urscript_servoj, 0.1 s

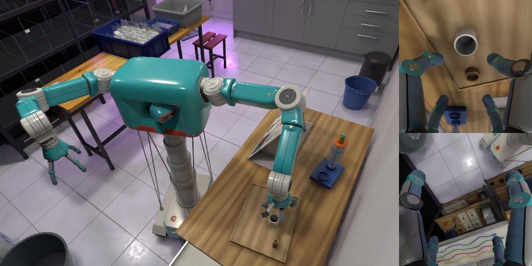R joints 95 50 -65 85 -78 104 147, 494 -189 354, 0 0 -100, 0 100 0, 126, tips 0 -73 123, 72 0 123, 0 72 123, -72 0 123. L joints 77 94 -106 93 -80 69 -64, 348 585 114, -18 9 -98, 27 -95 -14, 80, tips 0 46 123, 47 0 123, 0 -47 123, -46 0 123. Torso joints 510. Base. Camera 930 525 1083, -66 -26 -70, -27 96 -10
servoj([1.6568, 0.8768, -1.1337, 1.4798, -1.3611, 1.8072, 2.5630]) # right
rq_move(0) # right
set_thumb([0.000, -0.073, 0.123]) # right
set_index([0.072, 0.000, 0.123]) # right
set_middle([0.000, 0.072, 0.123]) # right
set_ring([-0.072, 0.000, 0.123]) # right
servoj([1.3464, 1.6405, -1.8454, 1.6175, -1.3898, 1.1992, -1.1155]) # left
rq_move(94) # left
set_thumb([0.000, 0.046, 0.123]) # left
set_index([0.047, 0.000, 0.123]) # left
set_middle([0.000, -0.047, 0.123]) # left
set_ring([-0.046, 0.000, 0.123]) # left
set_torso([0.510])
set_base([0.000, 0.000, 0.0000])

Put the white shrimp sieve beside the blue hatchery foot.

servoj([1.6576, 0.8769, -1.1334, 1.4812, -1.3602, 1.8081, 2.5647]) # right
servoj([1.3192, 1.5603, -1.8446, 1.5671, -1.3860, 1.1666, -1.0900]) # left
set_middle([0.000, -0.047, 0.124]) # left
set_base([0.000, 0.000, 0.0004])
